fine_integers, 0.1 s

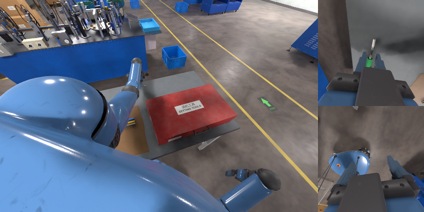R 342 -352 748, 0 0 -100, 0 -100 0, 94. L 614 565 834, 3 4 -100, -71 -70 -5, 27. Base. Head 32 55. Camera 91 38 1520, 49 30 -82, 53 -85 0
34172,-35230,74787,31415,1,-8,9400,61447,56505,83411,-28534,11980,-174,2699,0,0,0,5599,9600

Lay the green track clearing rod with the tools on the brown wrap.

34173,-35232,74778,31416,1,-4,9400,61712,56389,82040,-28512,11980,-210,2699,0,2,-5,5596,9599
